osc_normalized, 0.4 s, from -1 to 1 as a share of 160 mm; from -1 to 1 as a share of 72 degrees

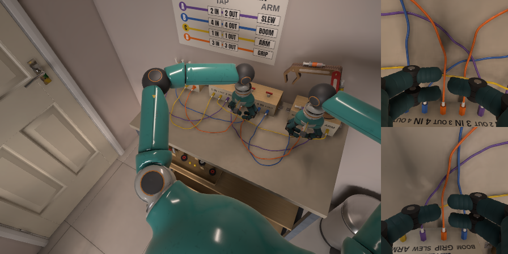R 551 -79 93, 7 1 -100, -2 100 1, 7, tips 0 -12 130, 12 11 130, -12 11 131. L 553 159 90, 6 -2 -100, 1 100 -2, 6, tips 0 12 129, 12 -11 131, -12 -11 130. Base. Camera -33 -37 826, 47 39 -79, 51 -85 -12

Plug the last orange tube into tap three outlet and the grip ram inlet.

[-0.151, 0.003, 0.073, -0.005, 0.018, -0.010, 0.89, 0.000, 0.000, 0.000, 0.000, 0.000, 0.000, 0.000, 0.000, 0.000, -0.149, 0.003, 0.075, 0.009, 0.011, -0.009, 0.91, 0.000, 0.000, 0.000, 0.000, 0.000, 0.000, 0.000, 0.000, 0.000, -0.002, 0.000, 0.000]
